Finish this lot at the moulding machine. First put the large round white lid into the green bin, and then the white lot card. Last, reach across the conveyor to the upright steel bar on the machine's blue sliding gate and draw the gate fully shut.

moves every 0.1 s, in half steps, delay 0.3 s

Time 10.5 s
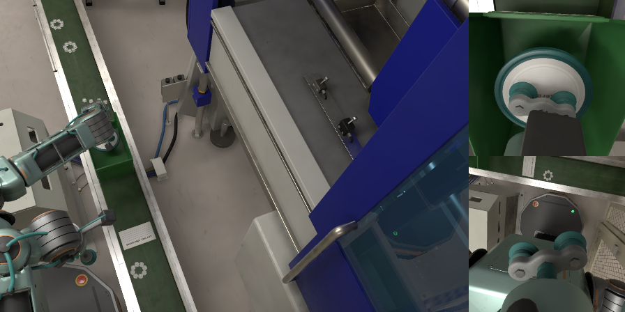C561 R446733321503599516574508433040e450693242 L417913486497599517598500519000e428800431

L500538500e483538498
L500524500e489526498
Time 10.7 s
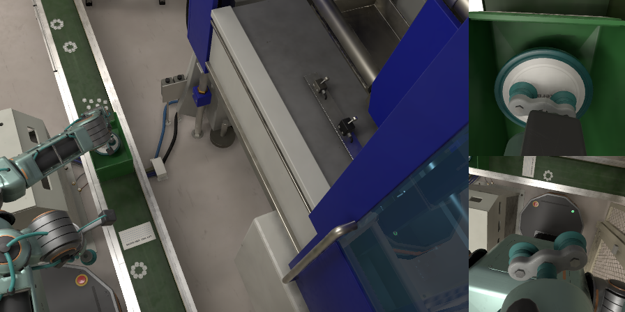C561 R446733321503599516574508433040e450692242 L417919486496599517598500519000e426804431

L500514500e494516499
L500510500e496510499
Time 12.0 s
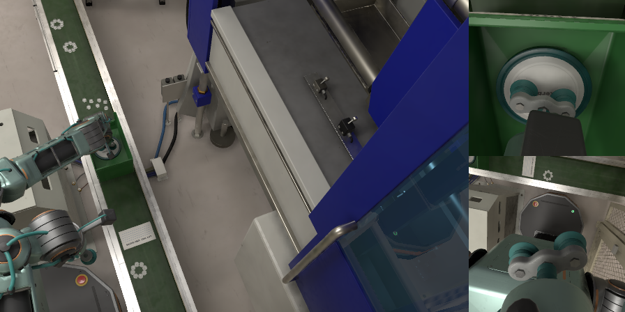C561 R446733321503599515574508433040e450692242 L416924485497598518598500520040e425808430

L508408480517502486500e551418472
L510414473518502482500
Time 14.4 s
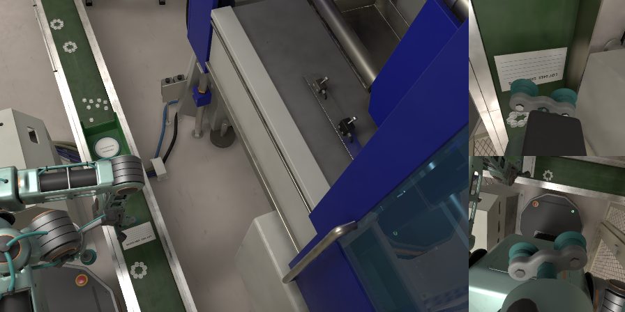C561 R446733321503599516574508433040e450693242 L453908393537592513590461518040e458784388

hold
L500498502
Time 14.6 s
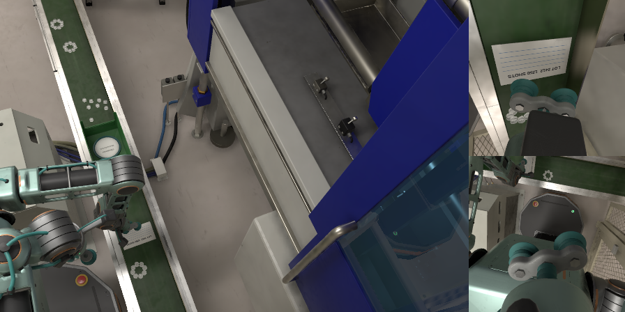C561 R446733321503599515574508433040e450693242 L453909391538592512590460518040e458785388

L500500502500500502460
L502506500501500506500
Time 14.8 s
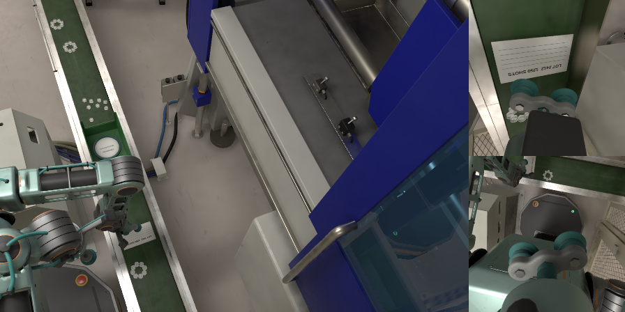C561 R446733321503599516574508433040e450693242 L454909390538592511590460518040e458785388

L504512499502500510500
L506522499502498518500
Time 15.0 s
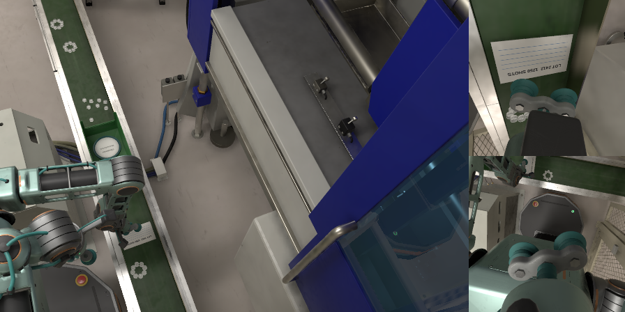C561 R446733321503599515574508433040e450693242 L454909390538592512590461518040e458785388

L508530498504498526500e500508498
L510534498507498529500e497514505
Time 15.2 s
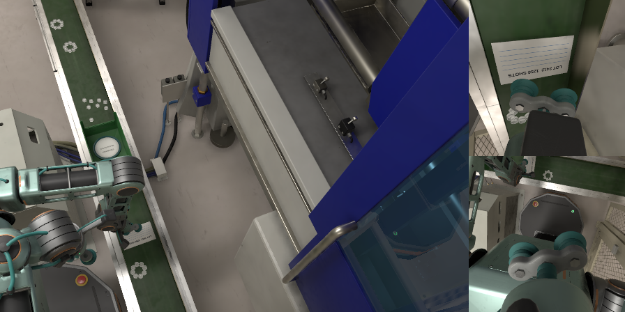C561 R446733321503599515574508433040e450693242 L454910390536593512591463517000e458785387

L510536500505498532500
L510536498505498532500
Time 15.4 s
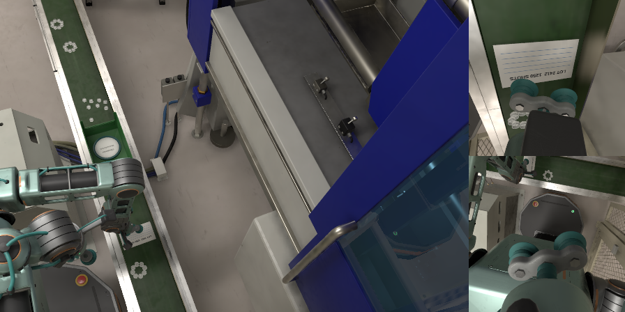C561 R446733321503599516574508433040e450693242 L455914390525596514595473518000e458786386

L508534498506498527500
L507534503505498521500
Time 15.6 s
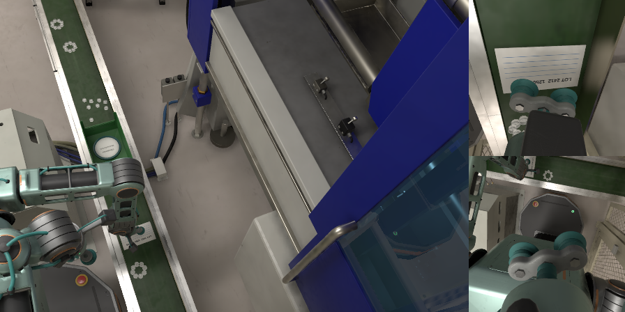C561 R446733321503599515574508433040e450692242 L456918390513598516597484518000e458789386

L503534503501498514500
L499530506
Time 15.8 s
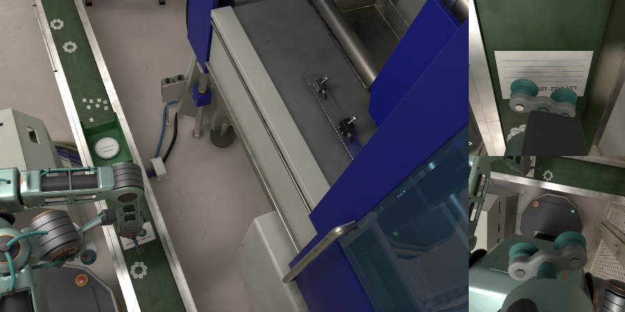C561 R446733321503599515574508433040e450692242 L457921390505598517598492519000e458790385

L499526506
L499518504
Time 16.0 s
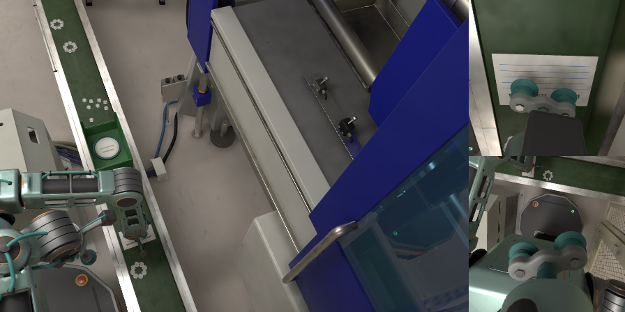C561 R446733321503599516574508433040e450692242 L458926390497598518598500520000e457796383

L500510502
hold
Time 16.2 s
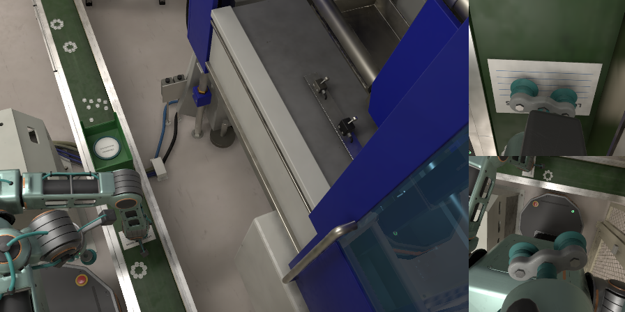C561 R446733321503599515574508433040e450692242 L457928391496598518598500520000e457798383

hold
hold
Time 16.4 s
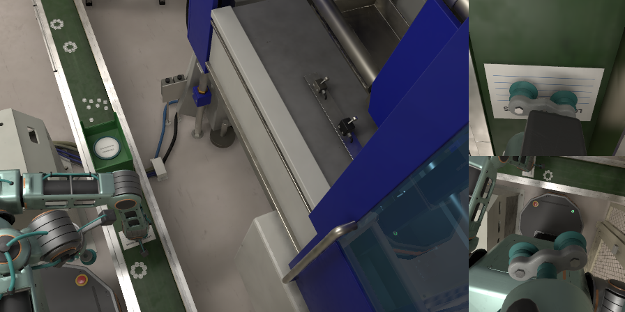C561 R446733321503599516574508433040e450692242 L457930391496598518598500520000e456800383

L500494500
L500484500
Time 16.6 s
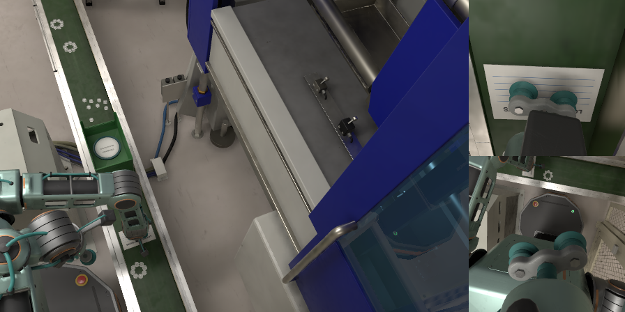C561 R446733321503599516574508433040e450692242 L457930391496598518598500520000e456800384

L497468505502500500500
L494454512502500498500
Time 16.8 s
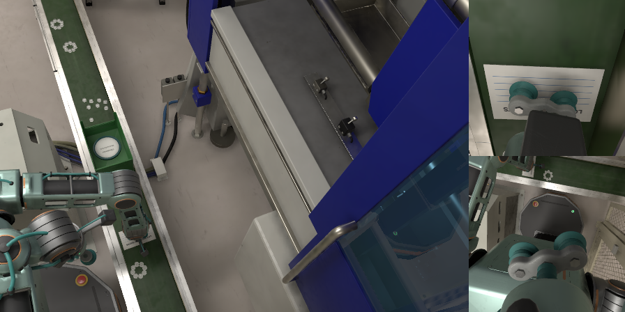C561 R446733321503599516574508433040e450692242 L457930391496598518598500520000e456800384

L489442525503500493500
L483434541502502489500
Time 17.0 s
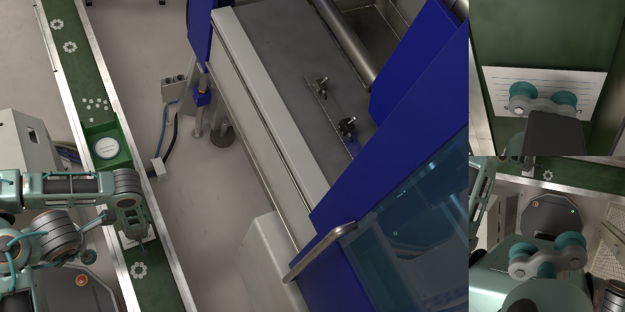C561 R446733321503599515574508433040e450692242 L457926392497598518598500520000e457796384

L476432557503502485500
L472434568504502483500e493440541
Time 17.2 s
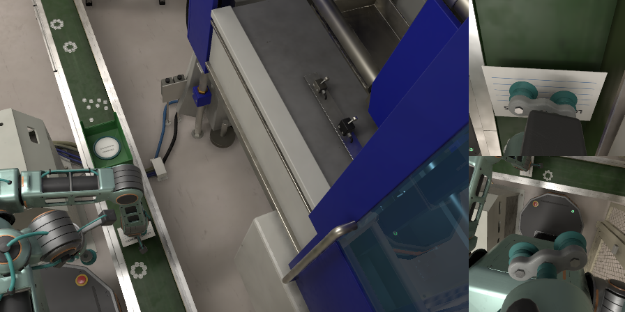C561 R446733321503599516574508433040e450692242 L456920394499598519598497519000e458790386

L470434575506502482500
L470432575506500480500
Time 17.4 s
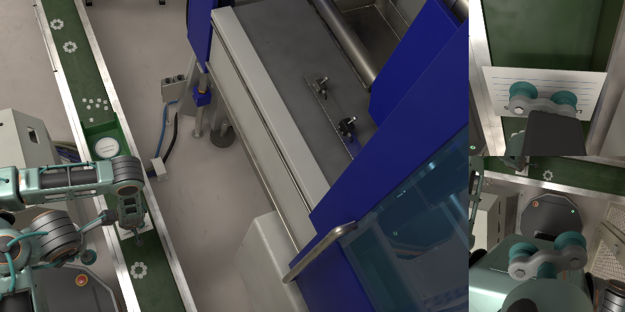C561 R446733321503599516574508433040e450692242 L453912400505598520598491519000e457782391

L468432575506500480500
L468438575506502482500
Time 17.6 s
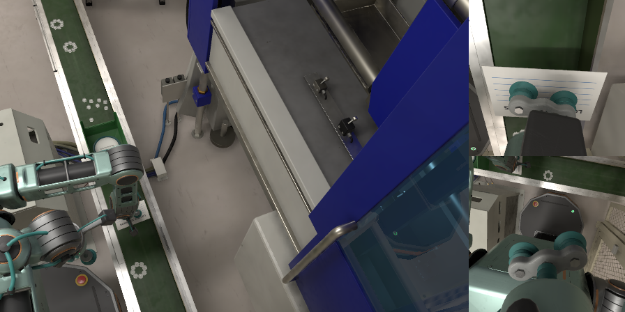C561 R446733321503599515574508433040e450693242 L450904409512597523597484517000e456776395

L467448579505502487500
L466458584505500493500
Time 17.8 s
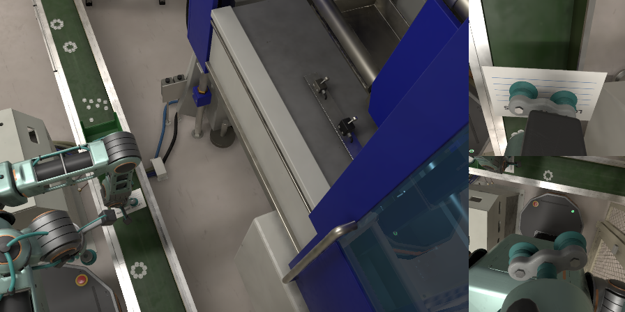C561 R446733321503599516574508433040e450693242 L446897417519595525596476517000e453769403

L464474588507498503500
L461488593506498509500
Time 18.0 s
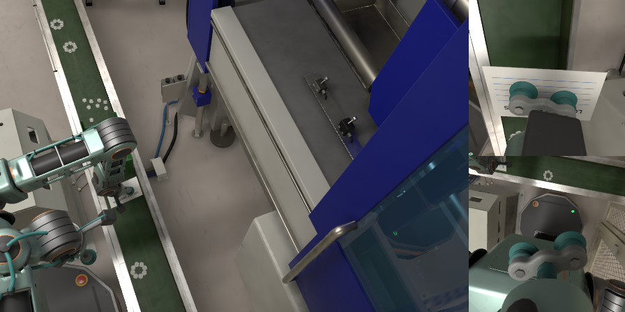C561 R446733321503599516574508433040e450693242 L442891426525593526594471515000e448765410

L460496597505498515500e476498532
L460502597506496519500e484506522
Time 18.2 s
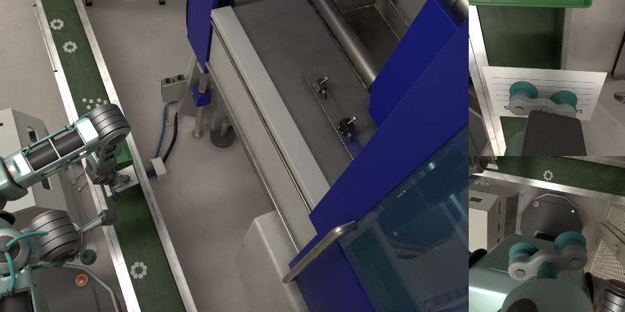C561 R446733321503599516574508433040e450693242 L438887435524593529594471515000e444762416

L458504596504496520500e484512522
L458502596504496520500
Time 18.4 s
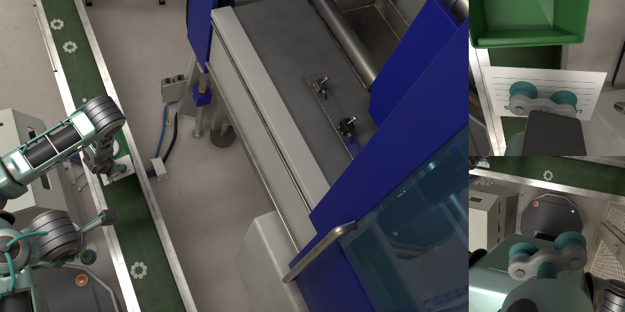C561 R446733321503599516574508433040e450692242 L434887446519593530596475515000e441761420

L460502597506496519500
L461502593506496517500
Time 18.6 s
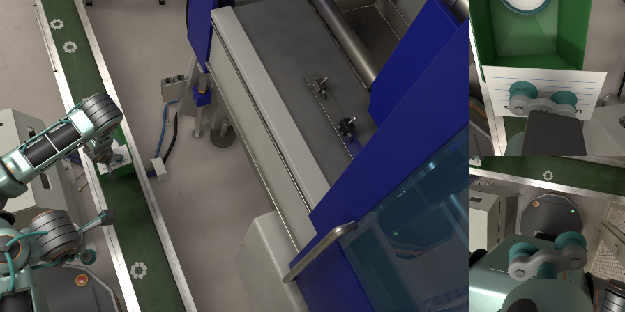C561 R446733321503599516574508433040e450693242 L429887457512594532597482517000e439763423

L465502582505498515500
L471502570505498513500
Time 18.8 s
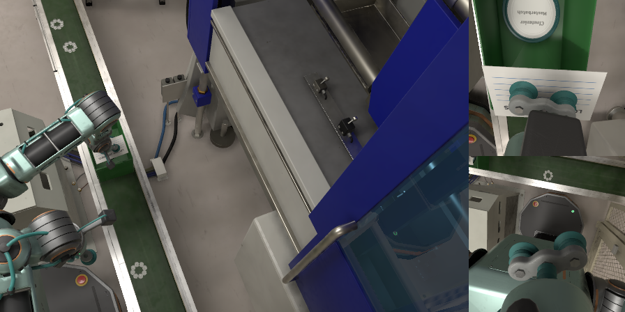C561 R446733321503599516574508433040e450693242 L426888465506594533598488518000e438764424

L478502550503498512500
L487500532
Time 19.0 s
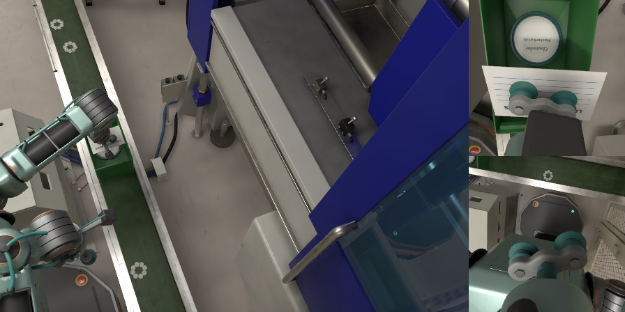C561 R446733321503599516574508433040e450693242 L421888475500594535598493519000e435766427

L493500514
L498500502502500502500
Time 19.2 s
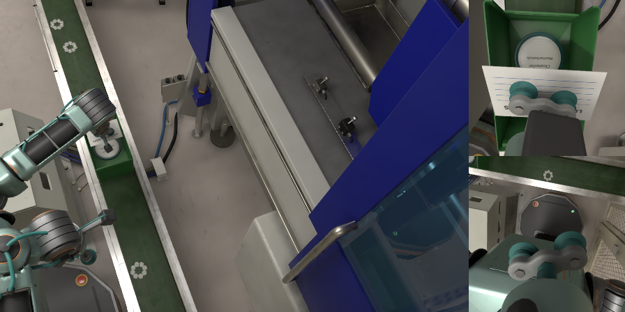C561 R446733321503599516574508433040e450693242 L418888482495593536598498519000e434769430

hold
L500500500500500500500
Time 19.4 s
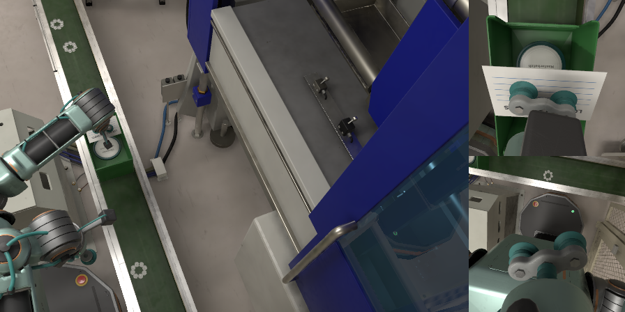C561 R446733321503599516574508433040e450693242 L417888485493593536598500520000e432770431

L500500500
hold
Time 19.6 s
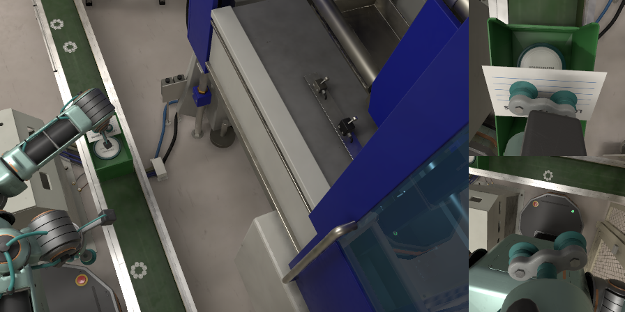C561 R446733321503599515574508433040e450693242 L417888485492593537598500519000e433770430

L500504500496500499500
L500508500489500498500
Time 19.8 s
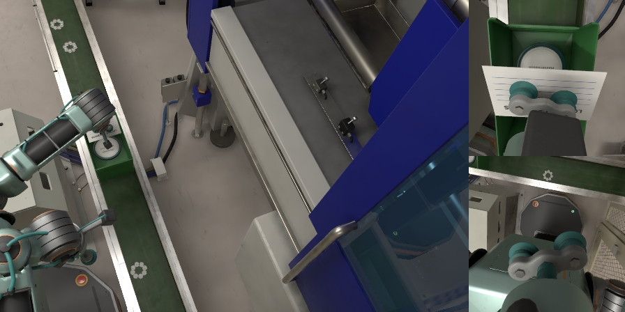C561 R446733321503599516574508433040e450693242 L417888485492593537598500519000e433770431

L500516500481500496500
L500522502472500494500
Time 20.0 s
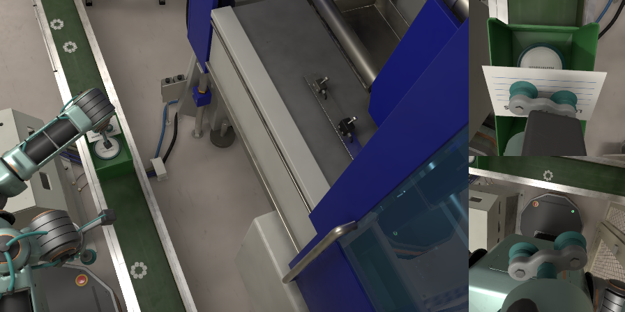C561 R446733321503599516574508433040e450693242 L417889485493593536598500520000e432770431

L500526502470500493500
L498528502472500494500
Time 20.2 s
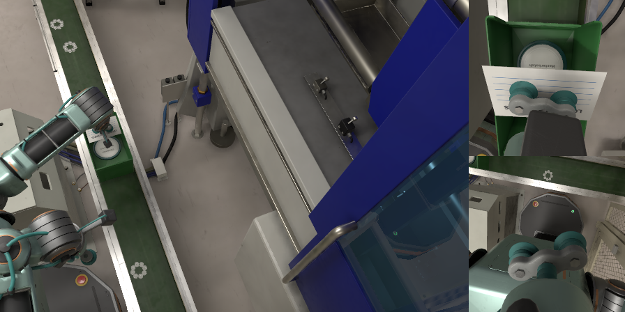C561 R446733321503599516574508433040e450693242 L417890485494595531598500519000e431770432

L498540500479500497500
L500552502485500497500
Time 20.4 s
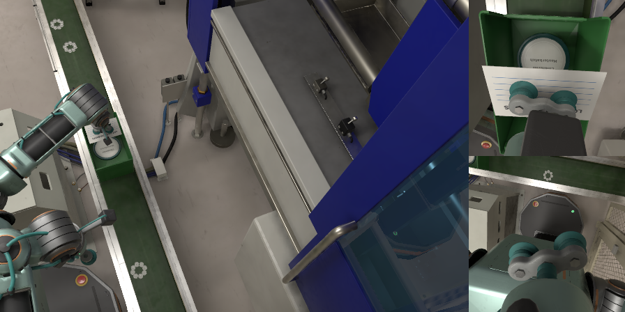C561 R446733321503599516574508433040e450693242 L417892485496598521598500520000e427772436

L500564500
L498572500498500498500
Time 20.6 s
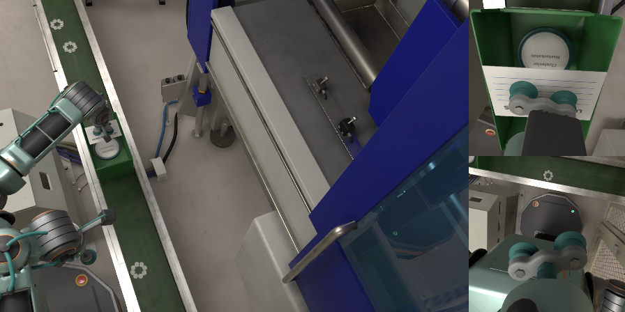C561 R446733321503599516574508433040e450693242 L417896485498599511598500520000e422775439

L498574500
L500572500
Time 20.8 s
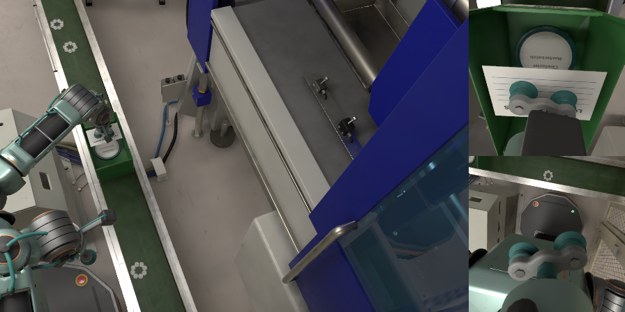C561 R446733321503599516574508433040e450693242 L417903486498600506598501520000e419782441

L500562500
L500550498
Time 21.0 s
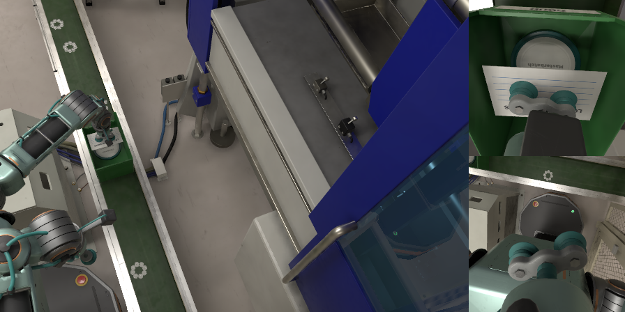C561 R446733321503599516574508433040e450693242 L417913485498600505598501520000e416794441

L500536498
L500522500
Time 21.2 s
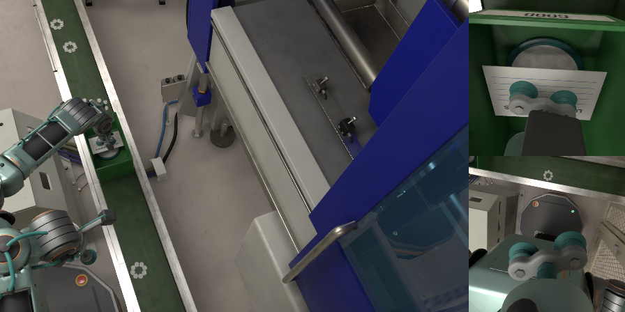C561 R446733321503599516574508433040e450693242 L417919486498600505598501520000e414798441

L500514500
L500508500
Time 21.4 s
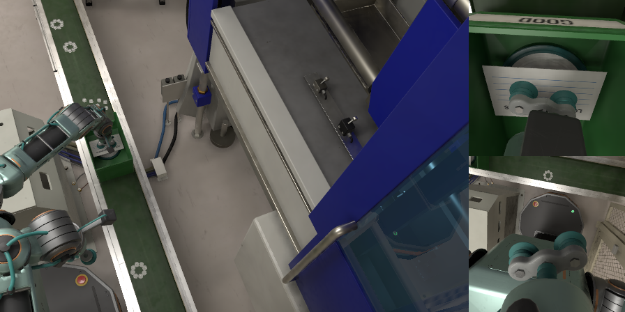C561 R446733321503599516574508433040e450693242 L417924485498600505598501520000e412805440

hold
L500502500
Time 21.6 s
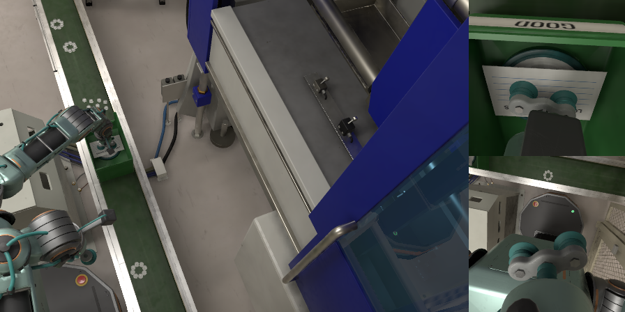C561 R446733321503599516574508433040e450693242 L417926485498600505598500520000e411808439

hold
hold
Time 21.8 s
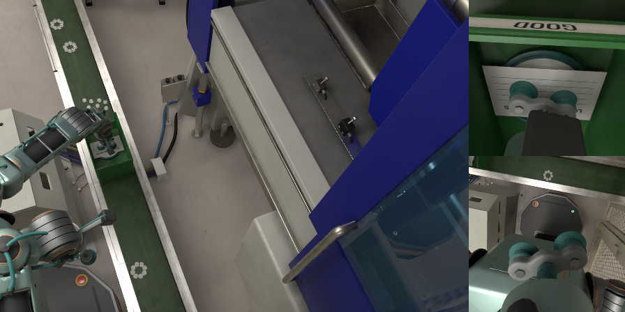C561 R446733321503599516574508433040e450693242 L417926485499600505598500520000e411809439

L500500500500500500530
L500498500
L500490500502500500500
L500480500506500501500
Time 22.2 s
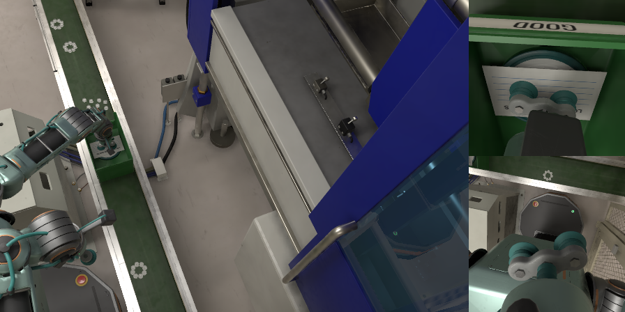C561 R446733321503599516574508433040e450693242 L417926485499600505598500520000e411809439

L502464498511500502500e539454493
L503444497517500502500
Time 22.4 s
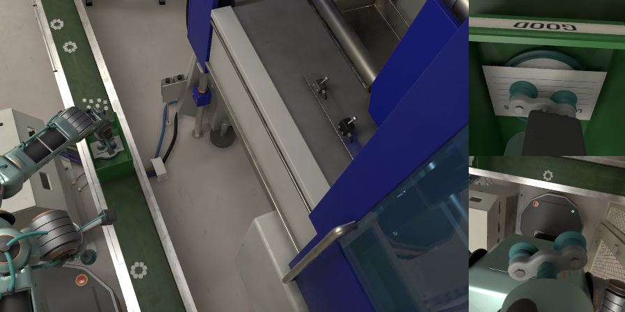C561 R446733321503599515574508433040e450693242 L417926486499600506598500520040e411808439

L505426497525500501500
L506414492528500496500
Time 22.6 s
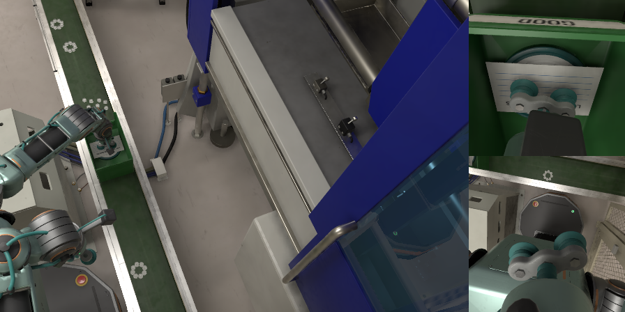C561 R446733321503599515574508433040e450693242 L417922485498600510598500520040e415803439

L511412487526502488500
L518416482523504483500
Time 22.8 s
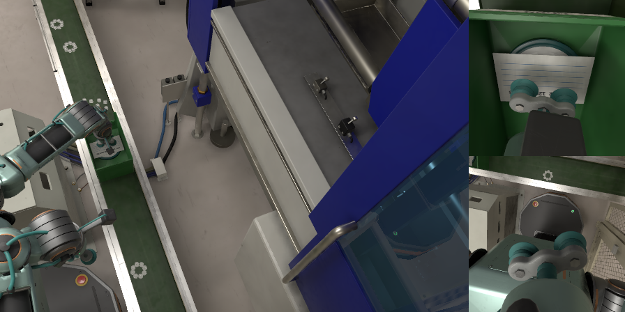C561 R446733321503599515574508433040e450693242 L417914485498598519598498520040e422793438

L525422476520504479500
L534426468515504476500e515430484
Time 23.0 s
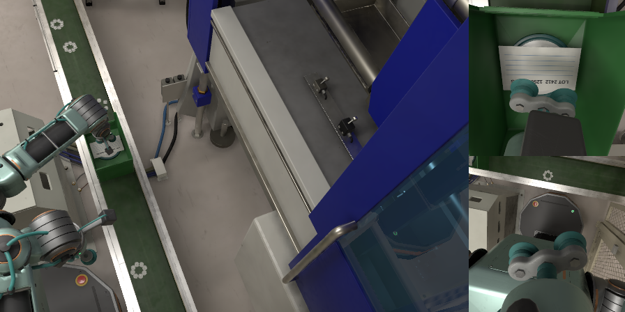C561 R446733321503599515574508433040e450693242 L419904484503596529598491518040e426783436

L544432457509504475500e513436483
L552440449505506478500e507438484
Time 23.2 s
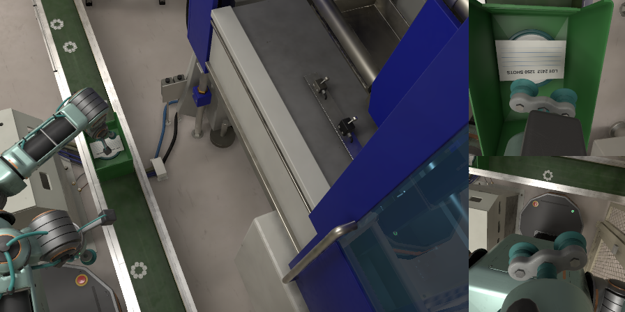C561 R446733321503599515574508433040e450693242 L421895481511592537597482516040e428773435

L559446442501506479500e510444479
L566448436498508480500
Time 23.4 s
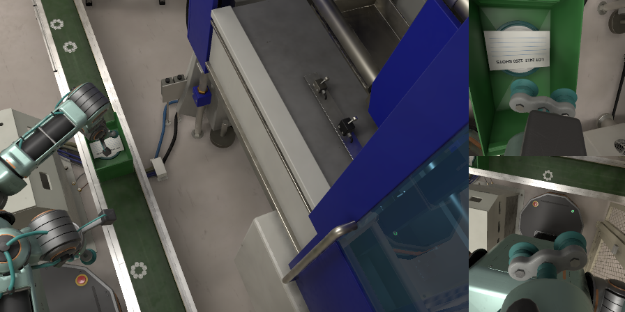C561 R446733321503599515574508433040e450692242 L426887476520589540595473513040e429766433

L569450433496508482500
L569450433496508482500
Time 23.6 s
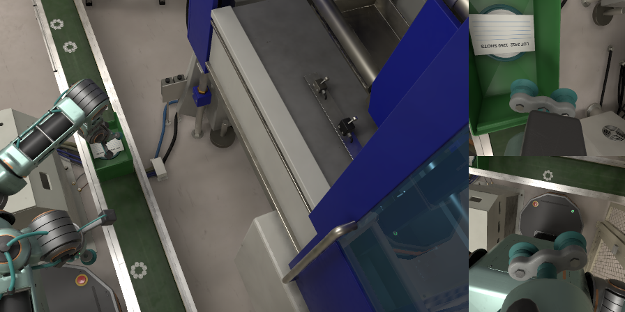C561 R446733321503599515574508433040e450693242 L432881470528587540593465511040e430759431

L565450434496508482500
L565448432496508482500
